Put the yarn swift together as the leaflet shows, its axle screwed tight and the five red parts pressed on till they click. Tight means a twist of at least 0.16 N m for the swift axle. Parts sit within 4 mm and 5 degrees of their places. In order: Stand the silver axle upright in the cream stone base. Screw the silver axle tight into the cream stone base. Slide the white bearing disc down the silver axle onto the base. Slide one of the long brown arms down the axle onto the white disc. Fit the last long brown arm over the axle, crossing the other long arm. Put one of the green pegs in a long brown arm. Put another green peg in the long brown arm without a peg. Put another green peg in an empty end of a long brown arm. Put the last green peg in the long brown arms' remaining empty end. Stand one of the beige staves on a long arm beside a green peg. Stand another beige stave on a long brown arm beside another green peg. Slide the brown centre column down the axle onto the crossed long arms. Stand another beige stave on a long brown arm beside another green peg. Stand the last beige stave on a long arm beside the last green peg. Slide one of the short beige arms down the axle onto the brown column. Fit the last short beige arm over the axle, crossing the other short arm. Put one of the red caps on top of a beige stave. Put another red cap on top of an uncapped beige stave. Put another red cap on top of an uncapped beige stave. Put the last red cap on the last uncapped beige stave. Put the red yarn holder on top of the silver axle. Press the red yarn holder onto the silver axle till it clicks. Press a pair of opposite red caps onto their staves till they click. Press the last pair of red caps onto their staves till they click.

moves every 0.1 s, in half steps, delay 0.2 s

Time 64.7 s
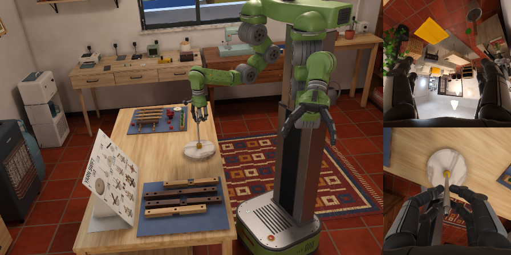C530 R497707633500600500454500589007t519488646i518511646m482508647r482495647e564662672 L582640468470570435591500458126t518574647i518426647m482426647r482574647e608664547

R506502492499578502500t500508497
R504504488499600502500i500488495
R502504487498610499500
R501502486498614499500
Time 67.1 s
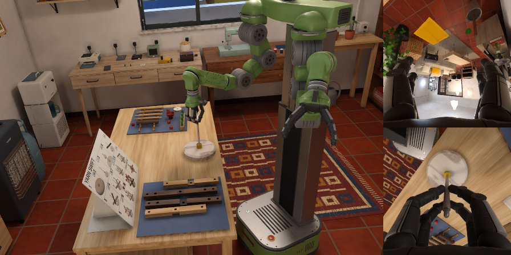C530 R491708633500600500412501452003t519491645i518509646m482507646r482496646e558668670 L583640468470570435591500458126t518574647i518426647m482426647r482574647e608664548

R515502513500606500500
R513502512500594500500
R512502511500568500500
R507502510500534500500
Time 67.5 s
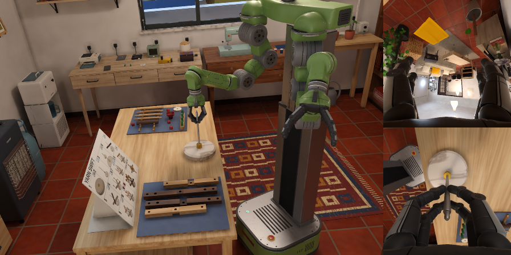C530 R494708634500600500402500522000t519492645i518507645m482507646r482496646e560670670 L582641468470570435591500458126t518574647i518426647m482426647r482574647e608664547

hold
hold
Ri500493497
Rt500502499i500497498m500494497r500507497
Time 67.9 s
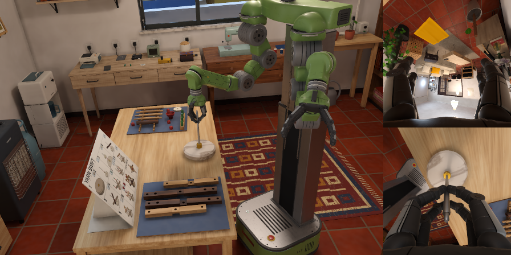C530 R494707634500600500405500530000t519493645i518506645m482507646r482496646e560671671 L582640468470570435591500458126t518574647i518426647m482426647r482574647e608664547

Rt500501500i500499500m500499500r500501500
Rt500499500i500501500m500501500r500499500
Rt500498500i500501500m500501500r500498500
Rt500497500i500502500m500502500r500498500
Rt500498500i500500499m500503500r500497500
Rt499491500i500507499m500510500r500488500
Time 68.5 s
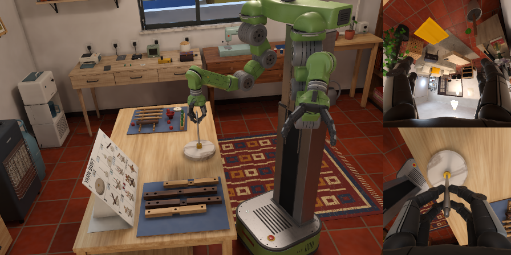C530 R494707634500600500405500530006t519489645i518511646m482509647r482494647e560671671 L582640468470570435591500458126t518574647i518426647m482426647r482574647e608664547

Rt499483501i500515500m500515500r500482500
Ri500516500r500484500
Rt500494501i500509501
Rt500501500
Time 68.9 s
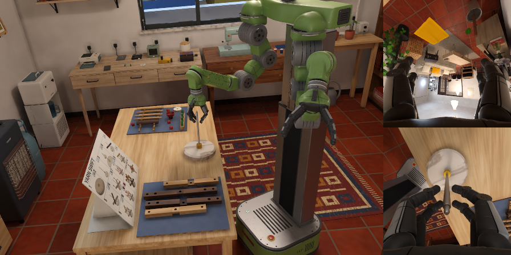C530 R495708635500600500405500530033t518474646i518523646m482522647r482479647e560671671 L582640469470570435591500458126t518574647i518426647m482426647r482574647e608664547

Rt500502500
Ri500499500
hold
hold
hold
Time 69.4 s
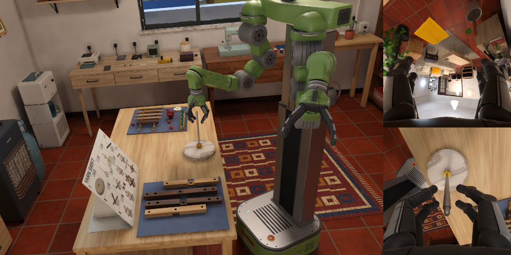C530 R495708635500600500405500530035t518474646i518526647m482525647r482475647e560671671 L582640468470570435591500458126t518574647i518426647m482426647r482574647e608664547

R502502504t500505500i500495500m500495500r500505500
hold
Rt500501500i500499500m500499500r500502499
Rt500505499i500492498m500492498r500509497
R499500504500482500500t500501500i500499500m500499500r500501500
R494500505500450500500t500504499i500495499m500494499r500505499
